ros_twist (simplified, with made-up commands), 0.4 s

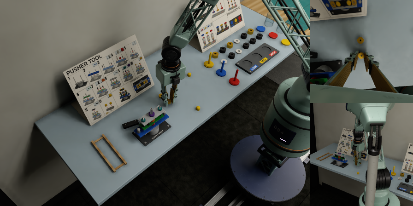R 475 -487 35, 0 0 -100, -97 23 0, 25. Base. Camera 1187 209 1197, -42 -48 -77, -75 66 0

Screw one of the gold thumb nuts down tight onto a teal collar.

twist: {linear: {x: 0.032, y: 0.012, z: 0.190}, angular: {x: 0.00, y: 0.00, z: 0.01}}
gripper: {position: 0.000}
cmd_vel: {linear: {x: 0.000, y: 0.000}, angular: {z: 0.000}}
